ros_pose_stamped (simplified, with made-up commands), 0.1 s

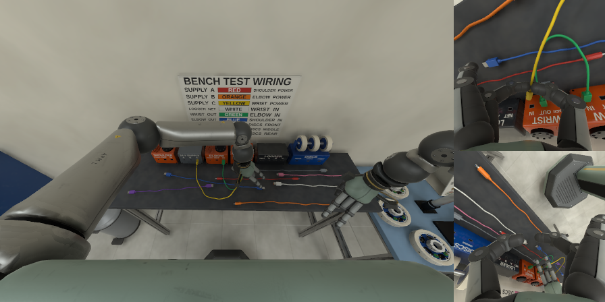R 345 -400 163, 5 17 -98, -82 58 6, 15, tips 0 -17 129, 23 100 131, 0 16 131, -23 96 135. L 494 -85 64, 14 -12 -98, 41 91 -5, 0, tips 0 11 129, 23 -87 140, 0 -6 131, -23 -88 140. Base. Head 0 51. Camera 131 -3 707, 63 0 -78, 0 -100 0
right_pose: {position: {x: 0.3449, y: -0.4000, z: 0.1626}, orientation: {x: -0.456, y: 0.885, z: 0.065, w: 0.062}}
right_gripper: {position: 0.0151}
right_thumb: {thumb_x: 0.0000, thumb_y: -0.0172, thumb_z: 0.1287}
right_index: {index_x: 0.0230, index_y: 0.1001, index_z: 0.1314}
right_middle: {middle_x: 0.0000, middle_y: 0.0156, middle_z: 0.1305}
right_ring: {ring_x: -0.0230, ring_y: 0.0957, ring_z: 0.1351}
left_pose: {position: {x: 0.4940, y: -0.0845, z: 0.0644}, orientation: {x: 0.206, y: 0.974, z: -0.044, w: 0.082}}
left_gripper: {position: 0.0000}
left_thumb: {thumb_x: 0.0000, thumb_y: 0.0114, thumb_z: 0.1289}
left_index: {index_x: 0.0230, index_y: -0.0873, index_z: 0.1404}
left_middle: {middle_x: 0.0000, middle_y: -0.0055, middle_z: 0.1311}
left_ring: {ring_x: -0.0230, ring_y: -0.0876, ring_z: 0.1405}
base: {forward: 0.0000, left: 0.0000, turn_left: 0.000}
head: {pan: 0.002, tilt: 0.890}

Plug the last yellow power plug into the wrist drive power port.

right_pose: {position: {x: 0.3450, y: -0.4000, z: 0.1625}, orientation: {x: -0.456, y: 0.885, z: 0.065, w: 0.062}}
right_thumb: {thumb_x: 0.0000, thumb_y: -0.0171, thumb_z: 0.1295}
right_index: {index_x: 0.0230, index_y: 0.1030, index_z: 0.1286}
right_middle: {middle_x: 0.0000, middle_y: 0.0160, middle_z: 0.1309}
right_ring: {ring_x: -0.0230, ring_y: 0.0997, ring_z: 0.1315}
left_pose: {position: {x: 0.5072, y: -0.0683, z: 0.0585}, orientation: {x: 0.129, y: 0.987, z: -0.037, w: 0.085}}
left_gripper: {position: 0.0003}
left_thumb: {thumb_x: 0.0000, thumb_y: 0.0089, thumb_z: 0.1269}
left_index: {index_x: 0.0230, index_y: -0.0872, index_z: 0.1405}
left_middle: {middle_x: 0.0000, middle_y: 0.0000, middle_z: 0.1278}
left_ring: {ring_x: -0.0230, ring_y: -0.0867, ring_z: 0.1400}
base: {forward: 0.0000, left: -0.0001, turn_left: 0.000}
head: {pan: 0.003, tilt: 0.888}
